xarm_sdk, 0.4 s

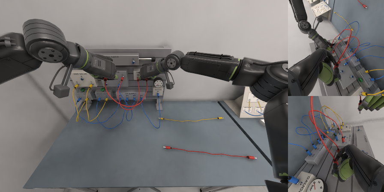R 617 -12 1143, 65 5 -76, -5 100 3, 3, tips 17 33 107, 19 57 109, 7 45 62, -10 43 55, -22 42 50. L 482 166 1228, 66 30 -69, -21 95 21, 4, tips 17 -32 106, 18 -56 109, 6 -45 64, -11 -43 57, -22 -42 52. Base. Head 0 40. Camera 110 1 1442, 76 0 -65, 0 -100 0
right.set_servo_cartesian([617.0, -11.9, 1143.3, 177.5, 40.4, -179.0])
right.set_gripper_position(26)
right.move_thumb(17.2, 33.1, 107.3)
right.move_index(18.9, 56.8, 108.6)
right.move_middle(6.8, 45.3, 62.4)
right.move_ring(-10.4, 43.4, 55.3)
right.move_little(-22.2, 41.7, 50.2)
left.set_servo_cartesian([482.0, 165.8, 1227.7, 163.5, 43.7, -178.9])
left.set_gripper_position(32)
left.move_thumb(17.1, -31.7, 106.4)
left.move_index(18.5, -55.9, 108.6)
left.move_middle(6.3, -44.7, 63.9)
left.move_ring(-10.6, -43.1, 56.7)
left.move_little(-22.1, -41.9, 51.6)
base.move(0.0, 0.0, 0.0)
head.move(0.0, 40.1)

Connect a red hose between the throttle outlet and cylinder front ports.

right.set_servo_cartesian([616.1, -11.4, 1144.3, 177.5, 40.4, -179.0])
right.set_gripper_position(81)
right.move_thumb(17.4, 27.9, 108.3)
right.move_index(18.9, 62.0, 108.7)
right.move_middle(6.8, 45.5, 63.0)
right.move_ring(-10.7, 42.8, 55.7)
right.move_little(-21.8, 41.7, 50.1)
left.set_servo_cartesian([481.5, 165.4, 1227.9, 163.5, 43.7, -178.9])
left.set_gripper_position(4)
left.move_thumb(16.2, -33.7, 104.4)
left.move_index(20.0, -50.7, 105.8)
left.move_ring(-10.8, -43.2, 56.4)
left.move_little(-21.7, -41.9, 51.7)
base.move(-0.1, 0.0, 0.0)
